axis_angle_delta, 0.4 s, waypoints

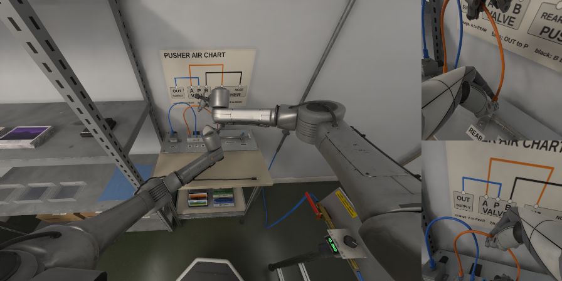R 821 101 250, 21 47 -86, 97 -3 23, 0, tips 18 45 135, 19 56 136, 7 48 68, -11 47 60. L 821 1 90, 61 -50 -61, -63 -77 -1, 0, tips 17 -39 134, 17 -61 135, 7 -49 69, -11 -46 61. Base. Head 3 44. Camera 139 4 672, 71 4 -70, 5 -100 0

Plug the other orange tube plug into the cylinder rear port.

right position: 0.0 0.0 0.0; thumb: 0.2 1.5 -0.5; index: 0.1 -1.5 -0.6; middle: 0.0 0.0 0.0; ring: 0.0 0.0 0.0
left position: 0.0 0.0 -0.8; rotation: -0.48 0.83 0.30 0.2; thumb: 0.4 -3.0 -1.4; index: 0.7 3.1 -1.6; middle: 0.0 0.0 -0.1; ring: 0.0 -0.1 -0.1
base: 0.0 0.0 0.0
